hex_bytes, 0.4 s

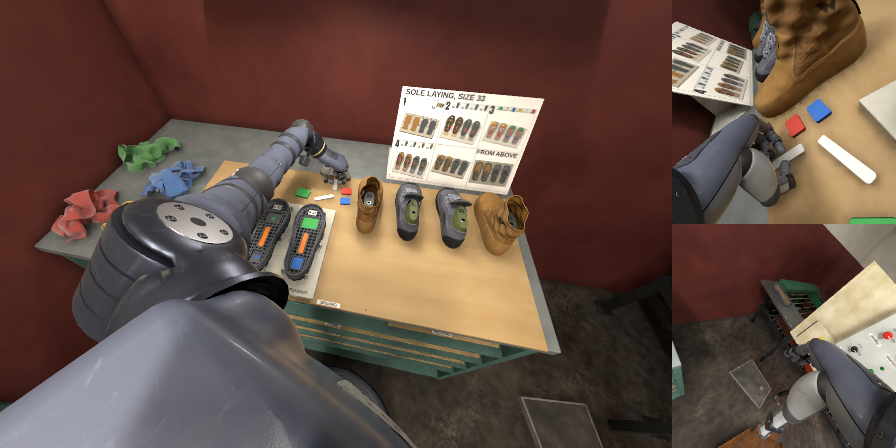R 561 278 -105, 0 100 0, 94 0 34, 96, tips 15 -12 123, 21 106 124, 4 106 125, -13 107 122, -28 104 102. L 1 633 648, 0 100 0, -100 0 7, 3, tips 17 -33 106, 18 -57 108, 6 -43 74, -10 -41 65, -22 -39 59. Base. Head 45 53. Camera 642, 0 80 60, 100 0 0

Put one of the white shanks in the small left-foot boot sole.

80080080080080080000080080080080080080080080080080080080080080080080A8017CD800800800FFF80C7F780380B80E8018017FF7E38017FF7E28027FD7EC800800800800800
